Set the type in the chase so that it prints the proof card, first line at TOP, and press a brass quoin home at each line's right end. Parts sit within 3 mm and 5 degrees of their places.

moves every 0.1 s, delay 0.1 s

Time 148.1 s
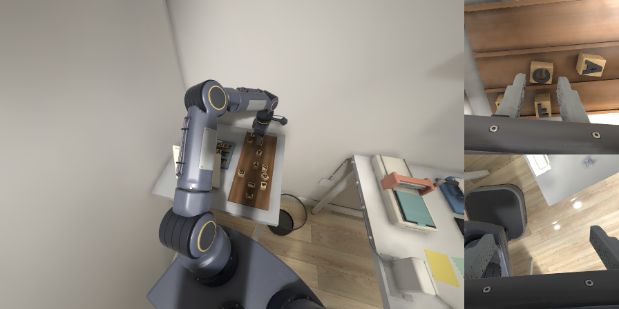C552 R632566236500600500581500442110e568534199 L535662397500600500459500409036e482569349 E536552

L499508499
hold
L499501499
hold
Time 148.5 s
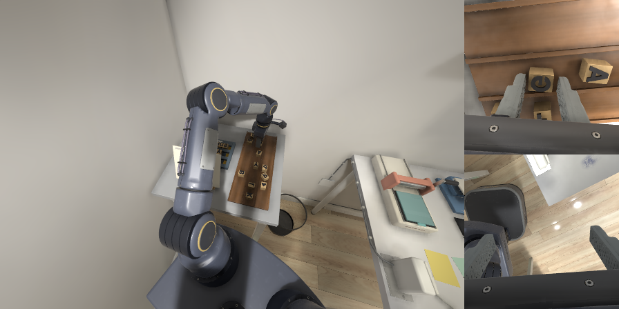C552 R632566236500600500581500442110e568534199 L535666397500600500459500409036e482571350 E536552

hold
L500499499500500500487
hold
hold
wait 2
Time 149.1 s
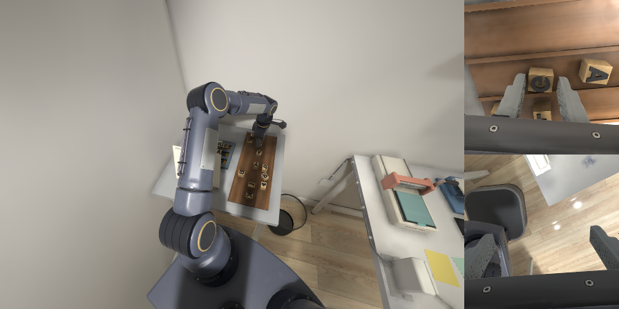C552 R632566236500600500581500442110e568534199 L535666397500600500459500409036e482571350 E536552

hold
hold
L499500500500500500495
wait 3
L499496499
L499491499
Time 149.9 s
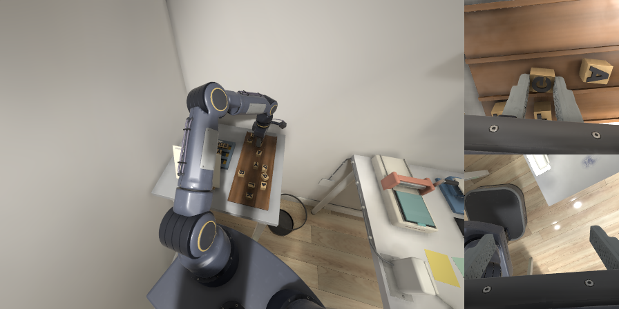C552 R632566236500600500581500442110e568534199 L535666397500600500459500409027e482571350 E536552

L499483499
L499477499500498500500
L496480499500491500500
L492488497500484500500e494492496
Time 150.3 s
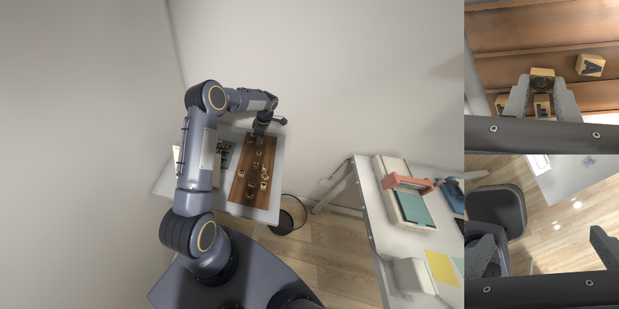C552 R632566235500600500581500442110e568534199 L534660397500600500460500408027e482568348 E536552

L490494496500481500500
L490496496500480500500
L491497496500480500500
L490497496500480500500
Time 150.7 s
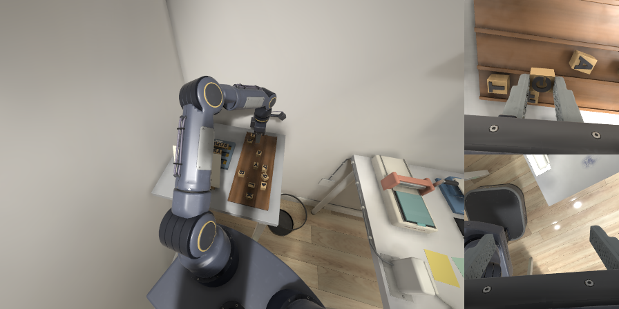C552 R632566236500600500581500442110e568534199 L531657395500600500484500401027e479565346 E536552

L490497496500481500500
L490497496500481500500
L490498496500480500500
L490498496500480500500
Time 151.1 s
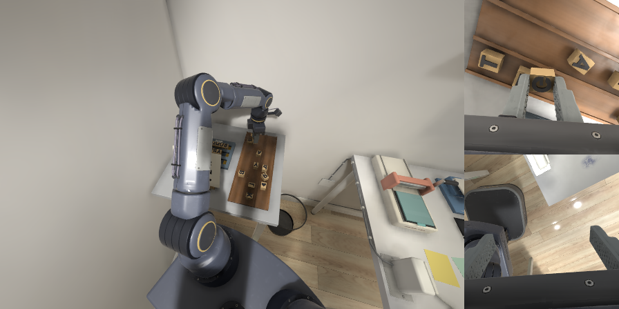C552 R632566236500600500581500442110e568534199 L527656394500600500513500401027e478562344 E536552

L490498496500481500500
L490499496500481500500
L490498496500480500500
L489498496500480500500
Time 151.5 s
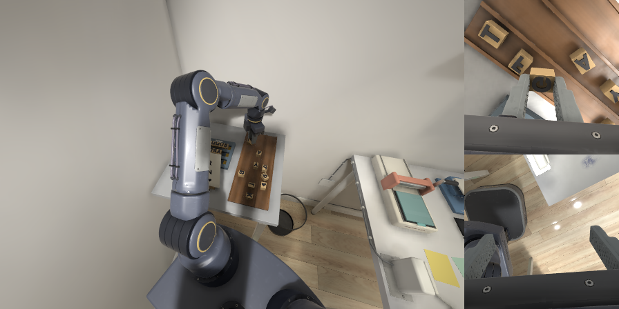C552 R632566236500600500581500442110e568534199 L523655393500600500541500409027e477559342 E536552

L490498497500481500500
L489499497500481500500
L490499496500480500500
L491499496500480500500
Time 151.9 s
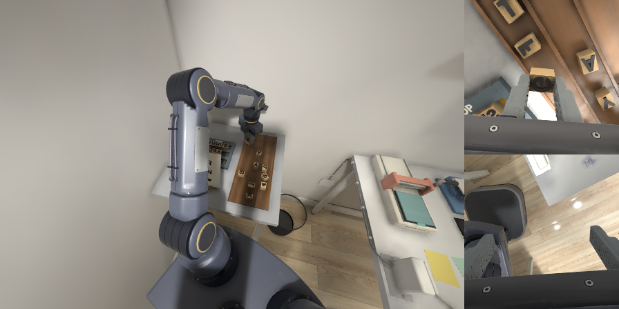C552 R632566236500600500581500442110e568534199 L519655392500600500565500424027e476556339 E536552

L491499496500481500500
L490499496500481500500
L489499496500480500500
L490499496500480500500
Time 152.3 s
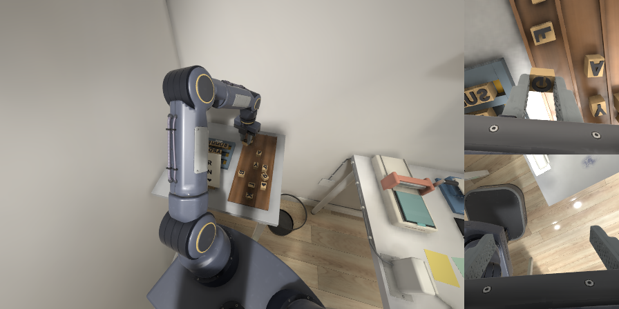C552 R632566236500600500581500442110e568534199 L515655390500600500584500446027e475554337 E536552

L490499496500481500500
L490499496500481500500
L490499497500481500500
L490500497500481500500
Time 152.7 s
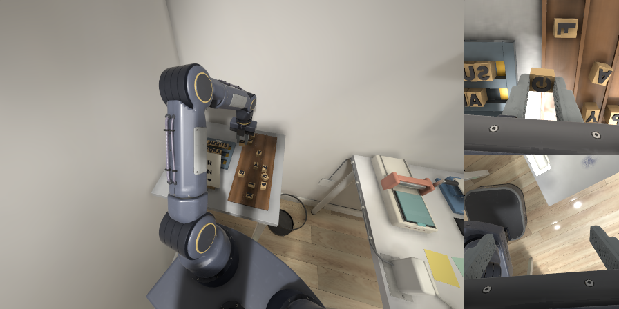C552 R632566236500600500581500442110e568534199 L511655389500600500596500472027e475552335 E536552

L490500497500480500500
L490499496500480500500
L490499496500480500500
L490500496500481500500
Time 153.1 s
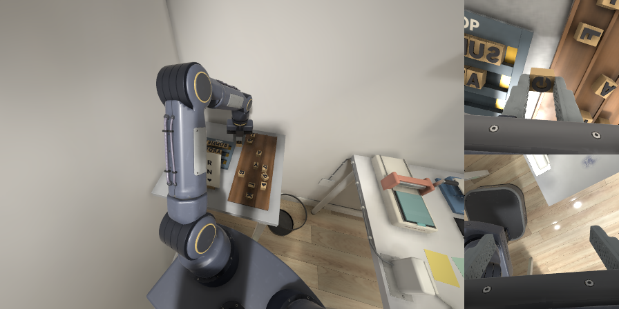C552 R632566236500600500581500442110e568534199 L507655388500600500600500501027e474550333 E536552

L490500496500481500500
L490500496500481500500
L490499496500481500500
L490499496500480500500e496498497
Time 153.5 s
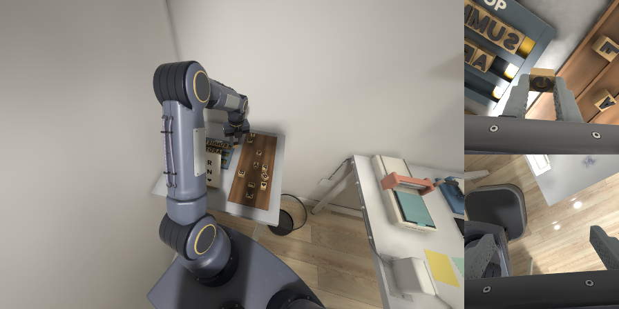C552 R632566236500600500581500442110e568534199 L503655386500600500595500532027e474548331 E536552

L490500496500481500500
L490501496500480500500
L490500496500480500500
L491500496500481500500
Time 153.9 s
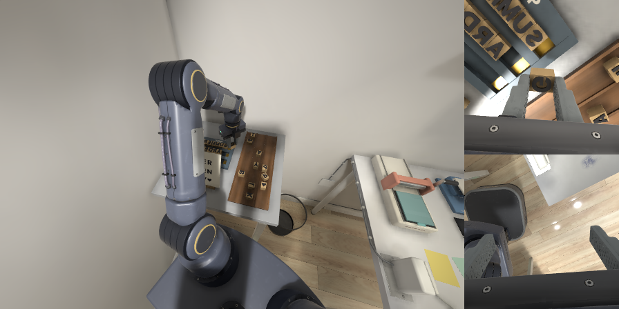C552 R632566236500600500581500442110e569534199 L499655385500600500584500555027e473547330 E536552

L490500496500481500500
L490500496500480500500
L490500496500480500500
L490501497500481500500
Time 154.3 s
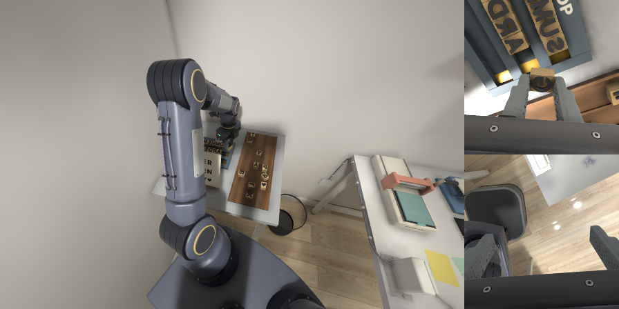C552 R632566236500600500581500442110e569534199 L495656383500600500564500577027e473546328 E536552

L490501497500481500500
L490501496500481500500
L491502496500482500500
L492504496500484500500
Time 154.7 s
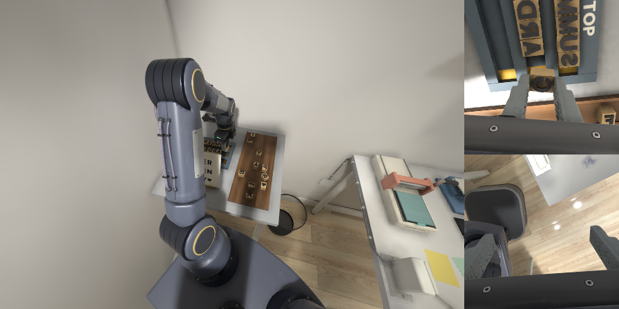C552 R632566236500600500581500442110e569534199 L491656382500600500540500592027e473545327 E536552

L494509498500489500500
L497512499500495500500
L498512499
L499508499
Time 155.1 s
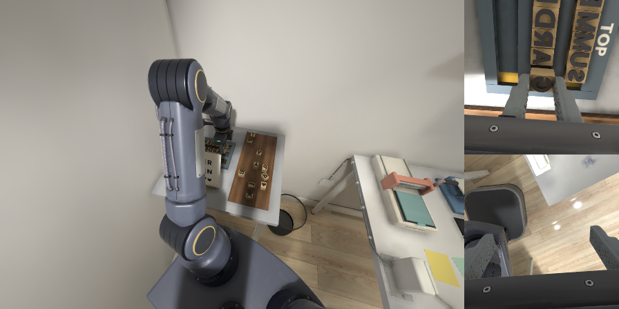C552 R632566236500600500581500442110e569534199 L489660381500600499525501597027e474546328 E536552

hold
hold
hold
L500500499
L500501499
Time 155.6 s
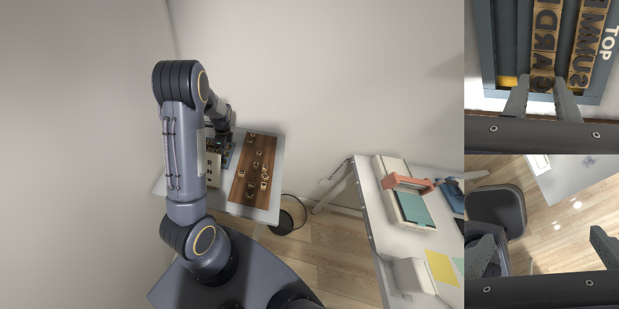C552 R632566236500600500581500442110e569534199 L489662381500600500524500597027e474547329 E536552

L499502499
L499503499
L499505499
L500506500
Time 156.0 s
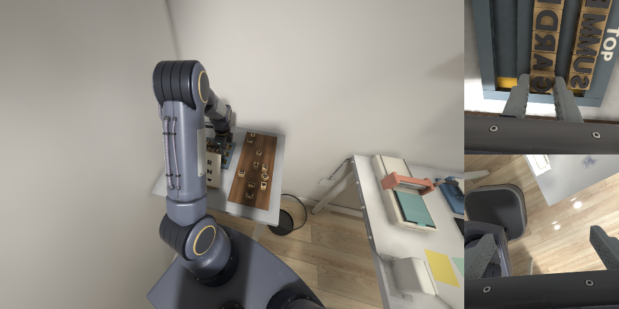C552 R632566236500600500581500442110e569534199 L489663381500600500524500597027e474547329 E536552

L499505500
L499504500
L499503500
L499501500
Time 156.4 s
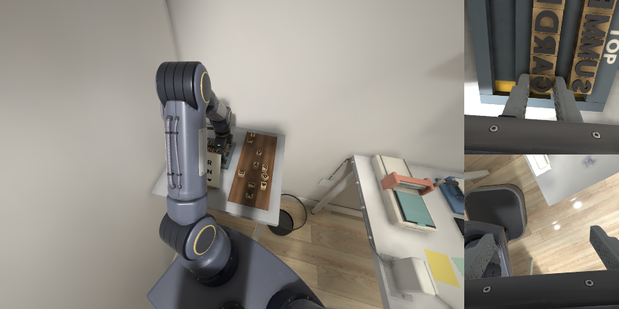C552 R632566236500600500581500442110e569534199 L489665381500600500524500597027e475548331 E536552

hold
hold
L499499500501500500514
L499499500501500500509
hold
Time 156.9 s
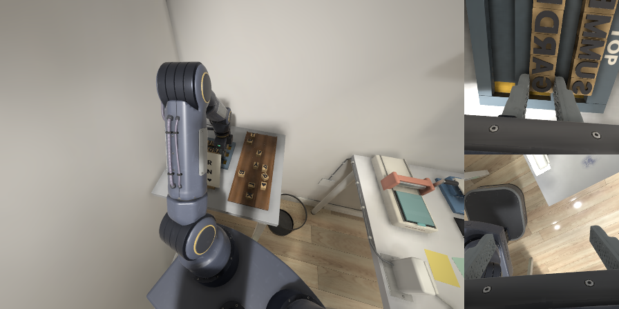C552 R632566236500600500581500442110e569534199 L488666381500600500524500597027e475549331 E536552

hold
hold
L499500499
hold
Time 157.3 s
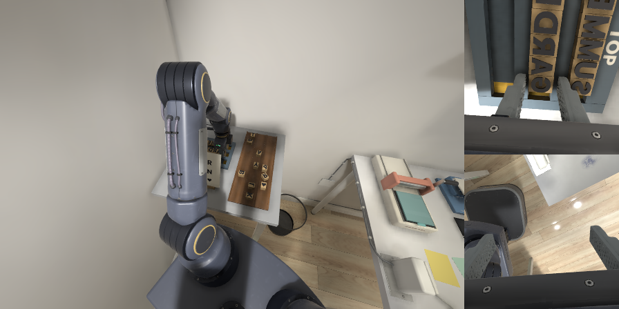C552 R632566236500600500581500442110e569534199 L488666382500600500524500597036e475549331 E536552

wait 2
L500496499
L500491499
L502484497
L506481494
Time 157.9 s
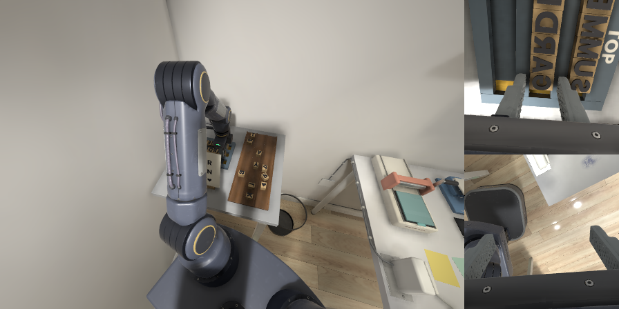C552 R632566236500600500581500442110e569534199 L488664381500600500524500597036e475548330 E536552

L513484485
L520490478
L525494474
L526495474
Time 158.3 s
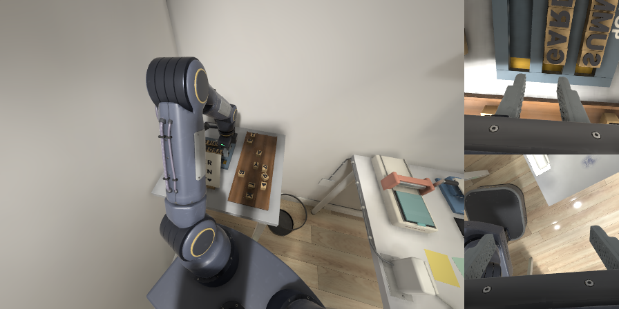C552 R632566236500600500581500442110e569534199 L495658375500600500524500597036e475544324 E536552

L526496473
L524498473499499500500
L524499473
L524499474
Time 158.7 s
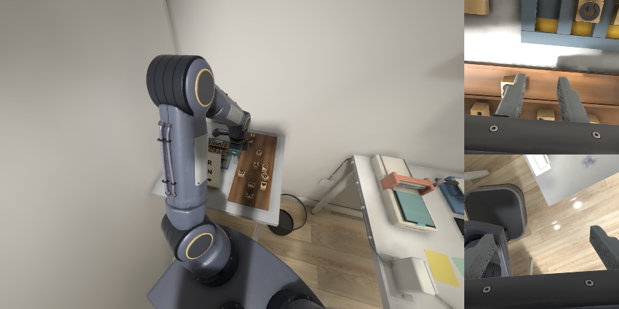C552 R632566236500600500581500442110e569534199 L507657363500600500524500597036e479540318 E536552

L525499473
L524499474
L523500474
L523501474e509499493
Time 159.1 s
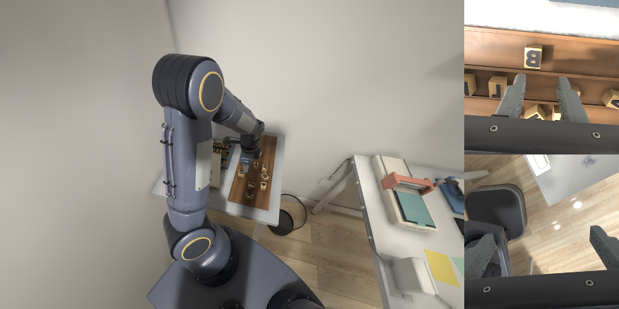C552 R632566236500600500581500442110e568534199 L518657352500600500524500597036e483539314 E536552

L524502474
L524503474
L524503475
L521504478
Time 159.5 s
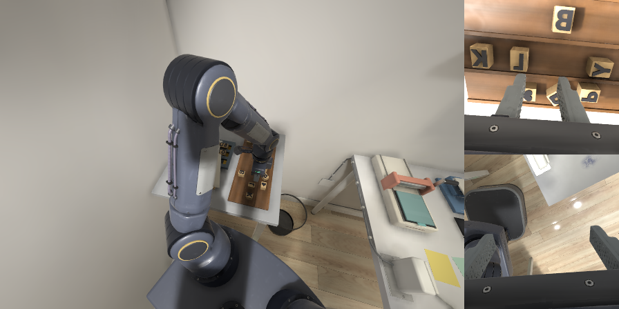C552 R633566236500600500581500442110e569534199 L527658342500600500524500597036e487539312 E536552

L516507483
L509509489
L504509495
L500506498
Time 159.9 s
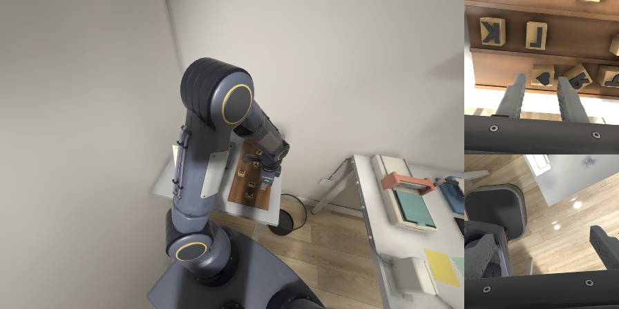C552 R633566236500600500581500442110e569534200 L533661336500600500524500597036e494540310 E536552

L499503500
hold
L499500500
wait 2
L499500500
